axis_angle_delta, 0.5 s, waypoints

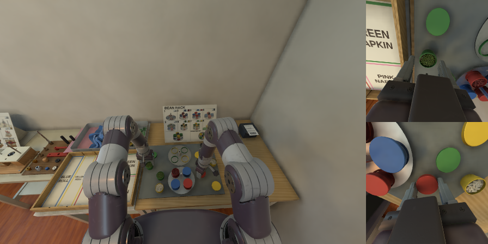R 404 -132 46, 1 0 -100, 79 -62 0, 55. L 471 220 68, 0 0 -100, -5 -100 0, 62. Base. Camera 27 -2 862, 72 -2 -69, -3 -100 0

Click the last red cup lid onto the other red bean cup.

right position: 2.9 10.0 5.6; rotation: 0.05 0.06 -1.00 2.6; gripper: 4.4
left position: -0.1 0.1 0.0
base: 0.0 0.0 0.0
